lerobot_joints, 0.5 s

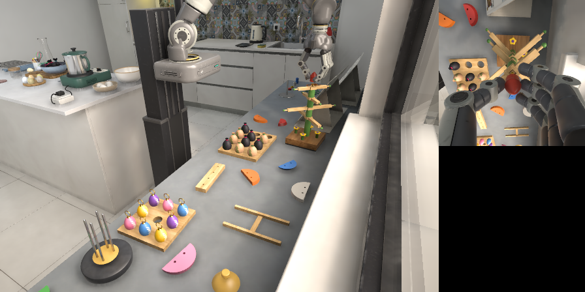R joints -32 32 -14 96 -154 -62 -143, 590 208 1131, -1 0 -100, 100 -10 -1, 24, tips 0 -23 175, 30 19 177, 0 24 178, -30 19 177. Torso joints 922. Base. Camera 840 -1044 1451, -45 76 -48, 87 49 -3
{"j1.pos": -32.2, "j2.pos": 32.1, "j3.pos": -14.4, "j4.pos": 96.3, "j5.pos": -153.6, "j6.pos": -62.1, "j7.pos": -143.4, "grip.pos": 16, "thumb_x.pos": 0.0, "thumb_y.pos": -23.1, "thumb_z.pos": 175.2, "index_x.pos": 30.3, "index_y.pos": 18.7, "index_z.pos": 176.8, "middle_x.pos": 0.0, "middle_y.pos": 24.1, "middle_z.pos": 178.2, "ring_x.pos": -30.3, "ring_y.pos": 18.8, "ring_z.pos": 176.8, "t1.pos": 922.3, "forward.pos": 0.0, "left.pos": 0.0, "turn_left.pos": 0.0}

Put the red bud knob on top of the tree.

{"j1.pos": -32.3, "j2.pos": 32.4, "j3.pos": -14.2, "j4.pos": 96.2, "j5.pos": -153.7, "j6.pos": -61.7, "j7.pos": -143.7, "grip.pos": 6, "thumb_x.pos": 0.0, "thumb_y.pos": -18.7, "thumb_z.pos": 174.0, "index_x.pos": 30.3, "index_y.pos": 18.5, "index_z.pos": 176.8, "middle_x.pos": 0.0, "middle_y.pos": 16.3, "middle_z.pos": 176.4, "ring_x.pos": -30.3, "ring_y.pos": 18.5, "ring_z.pos": 176.8, "t1.pos": 922.3, "forward.pos": -0.1, "left.pos": 0.0, "turn_left.pos": 0.0}
